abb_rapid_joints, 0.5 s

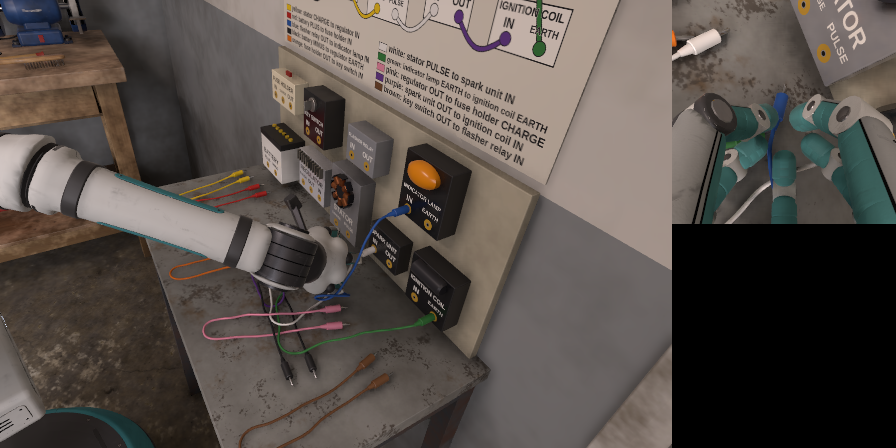R joints 45 23 89 55 61 12, 635 -317 46, 69 32 -65, 23 -95 -22, 25, tips 0 -21 147, 19 -6 147, 13 16 147, -12 17 147, -20 -6 147. Torso joints 347. Base. Camera 216 -711 553, 59 55 -59, 71 -70 5
MoveAbsJ [44.7,23.1,88.7,54.6,60.7,12.2], vmax, fine, tool0;
g_MoveTo 25.1;
Set_thumb [0.0,-20.6,146.7];
Set_index [19.2,-6.0,146.7];
Set_middle [12.8,16.3,146.6];
Set_ring [-11.7,16.6,146.5];
Set_little [-19.6,-6.1,146.7];
Set_torso [347.4];
Set_base [0.0,0.0,0.0];

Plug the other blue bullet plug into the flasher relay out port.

MoveAbsJ [43.9,21.2,91.3,53.6,56.8,7.2], vmax, fine, tool0;
g_MoveTo 25.2;
Set_thumb [0.0,-20.4,146.7];
Set_index [19.4,-5.6,146.1];
Set_middle [8.4,18.8,146.6];
Set_ring [-11.5,16.7,146.0];
Set_little [-19.8,-5.7,146.1];
Set_base [0.1,0.0,0.0];
